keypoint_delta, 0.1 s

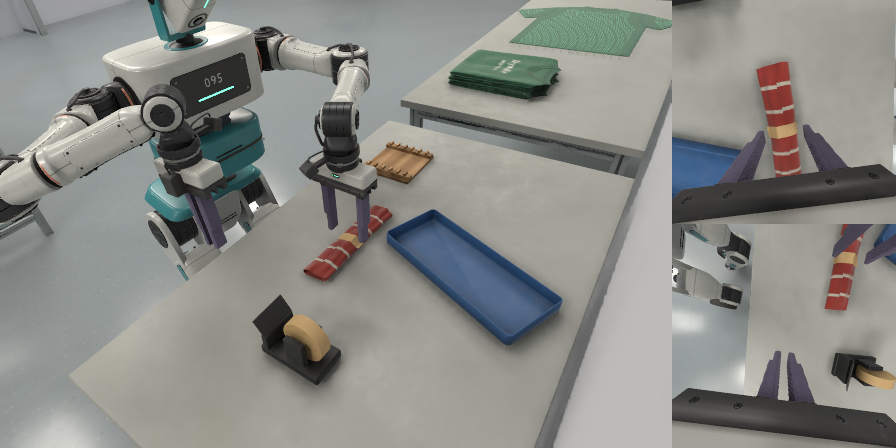R -270 531 630, 7 100 -5, 79 -9 -60, 12. L -23 617 737, 0 100 1, -80 0 60, 70. Base. Camera 659, -5 63 77, 100 8 0

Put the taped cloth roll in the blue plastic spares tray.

R499500500 L500500502 B501500498
